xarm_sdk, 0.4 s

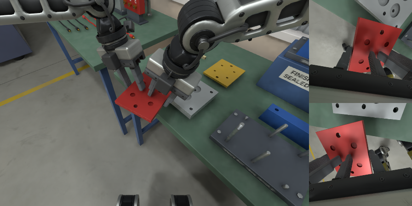R 369 -13 120, 15 26 -95, -48 -82 -30, 42. L 412 60 124, -16 -27 -95, -48 -82 31, 42. Base. Head 0 52. Camera 113 1 418, 62 0 -79, 0 -100 0
right.set_servo_cartesian([368.8, -12.9, 120.4, -162.7, 0.0, -30.4])
right.set_gripper_position(328)
left.set_servo_cartesian([412.4, 59.6, 124.4, 161.7, 0.1, -30.4])
left.set_gripper_position(327)
base.move(0.0, 0.0, 0.0)
head.move(0.1, 51.9)

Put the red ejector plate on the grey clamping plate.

right.set_servo_cartesian([374.5, -6.7, 124.4, -160.3, 0.1, -30.0])
right.set_gripper_position(303)
left.set_servo_cartesian([409.1, 49.4, 124.5, 159.8, 0.0, -30.7])
left.set_gripper_position(303)
base.move(17.3, -1.1, -7.3)
head.move(0.0, 51.9)
